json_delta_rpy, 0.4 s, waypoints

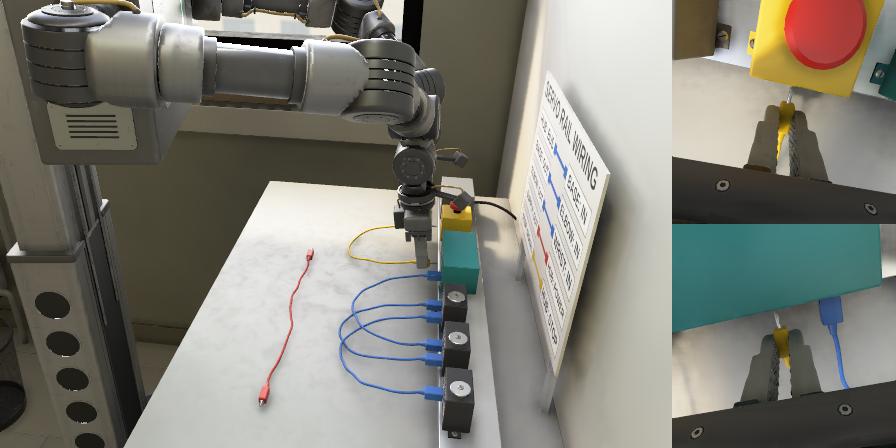R 565 -31 45, 14 -2 -99, -17 -99 0, 11. L 589 113 44, 13 -3 -99, -17 -98 1, 11. Base. Camera 363 -1007 681, 3 87 -50, 100 -3 1

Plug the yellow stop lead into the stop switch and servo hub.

{"right": {"position": {"x": 14.0, "y": -1.5, "z": -0.1}, "rotation": {"roll": 0.0, "pitch": -0.1, "yaw": 0.0}, "grip": 0.00}, "left": {"position": {"x": 13.7, "y": -3.1, "z": 0.0}, "rotation": {"roll": 0.0, "pitch": -0.1, "yaw": 0.0}, "grip": 0.00}}
